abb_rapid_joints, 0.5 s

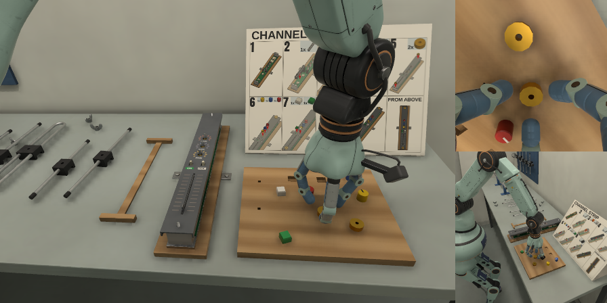R joints 28 33 109 8 32 -163, 402 -225 27, 0 1 -100, -63 78 0, 37, tips 0 -27 147, 23 13 147, -23 13 147. Torso joints 280. Base. Camera -8 -226 404, 76 34 -56, 38 -92 -5
MoveAbsJ [28.2,33.3,108.7,7.5,31.6,-163.1], vmax, fine, tool0;
g_MoveTo 37.5;
Set_thumb [0.0,-27.0,147.0];
Set_index [22.6,13.2,146.9];
Set_middle [-23.5,13.2,146.9];
Set_torso [280.0];
Set_base [0.0,0.0,0.0];

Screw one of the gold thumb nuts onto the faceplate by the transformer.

MoveAbsJ [28.1,34.1,108.6,7.5,30.7,-163.1], vmax, fine, tool0;
g_MoveTo 37.4;
Set_thumb [0.0,-27.2,147.0];
Set_index [22.5,13.2,147.0];
Set_middle [-23.8,13.7,146.9];
